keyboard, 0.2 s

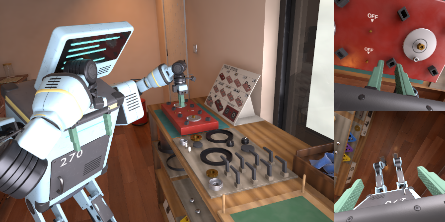R -251 329 724, 0 100 0, -60 0 -80, 110. L 47 459 1390, 1 100 0, 23 0 -97, 24. Base. Camera 1479, -3 33 94, 100 8 0

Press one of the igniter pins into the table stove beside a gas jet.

L> d1 s41 e2
